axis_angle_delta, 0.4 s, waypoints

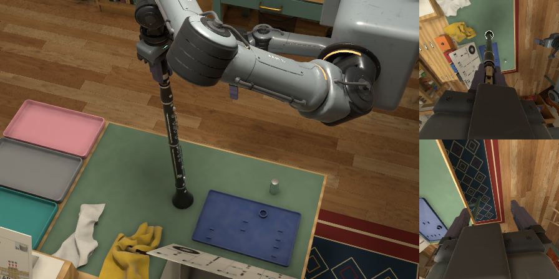R 386 -219 210, 0 0 -100, 0 -100 0, 94. L 473 170 645, 0 -1 -100, -39 -92 1, 23. Base. Camera 53 967 1592, 21 -55 -81, -95 -31 -4

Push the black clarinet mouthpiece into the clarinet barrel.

right position: 0.0 0.0 0.0
left position: 0.0 -0.1 -2.1; rotation: 0.00 1.00 -0.09 0.1; gripper: 0.1
base: 0.0 0.0 0.0
